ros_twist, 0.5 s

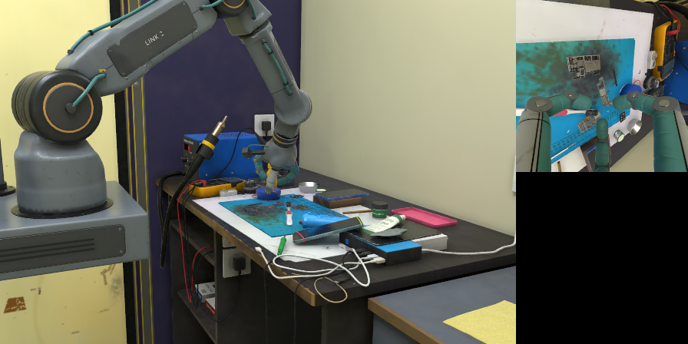R 593 269 77, 3 53 -84, 57 69 46, 33, tips 0 -25 133, 21 13 133, -21 13 133. Camera 5 -913 360, 41 89 -19, 91 -42 0

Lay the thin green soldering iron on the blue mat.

twist: {linear: {x: -0.059, y: -0.152, z: 0.012}, angular: {x: 0.23, y: 0.08, z: -0.26}}
gripper: {position: 0.033}
thumb: {thumb_x: 0.000, thumb_y: 0.000, thumb_z: 0.000}
index: {index_x: 0.000, index_y: 0.000, index_z: 0.000}
middle: {middle_x: 0.000, middle_y: 0.000, middle_z: 0.000}
